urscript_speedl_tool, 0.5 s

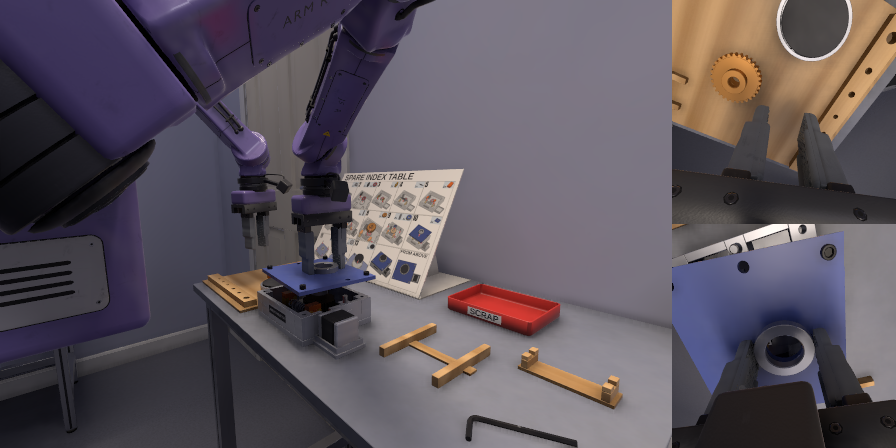R -26 151 576, 0 100 0, 85 0 52, 52. L -191 147 774, 0 100 0, -60 0 -80, 28. Base. Camera 253, 0 14 99, 100 2 0

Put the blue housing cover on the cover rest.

speedl(in_tool([-0.209, 0.083, 0.013, -0.01, 0.00, 1.39]), a=5) # right
rq_move(141) # right
speedl(in_tool([0.218, 0.044, 0.008, 0.00, -0.01, 0.44]), a=5) # left
rq_move(152) # left
set_base([0.000, 0.000, 0.000])
